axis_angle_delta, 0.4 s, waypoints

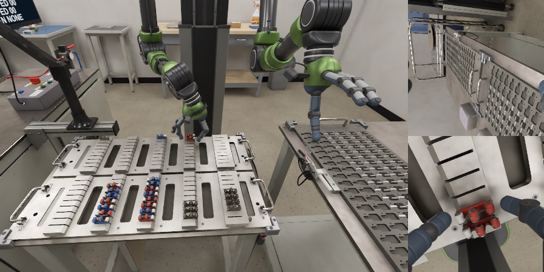R 372 -78 44, 1 -16 -99, -25 -96 15, 70, tips 0 -34 146, 12 33 148, -12 74 147. L 671 221 303, 88 0 -47, -47 0 -88, 126, tips 0 75 145, 12 -74 147, -12 -74 147. Base. Camera 987 -71 512, -79 6 -61, 6 100 2

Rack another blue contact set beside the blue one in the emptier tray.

right position: 0.0 0.0 1.2; gripper: 6.9; index: 0.0 -0.1 -0.1; middle: 0.0 0.0 0.0
left position: 0.0 0.0 0.0; index: 0.0 0.0 0.0; middle: 0.0 0.0 0.0
base: 0.0 0.0 0.0
